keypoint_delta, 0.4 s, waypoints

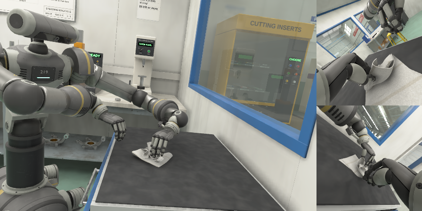R -114 318 850, 35 93 -13, 86 -37 -33, 0, tips 12 45 103, 22 40 103, 3 40 104, -10 42 102, -23 44 92. L 22 352 805, -24 90 -37, 49 44 76, 0, tips 12 -30 105, 18 -41 105, 4 -42 107, -11 -40 103, -23 -40 91. Camera 383, 2 20 98, 99 -12 0

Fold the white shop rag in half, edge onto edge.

R500500500496502502504499499t496495501i499500500m500502500r500500500l500500500 L499503500501499500501499500t506461478i496521488m501513493r500501500l500500500
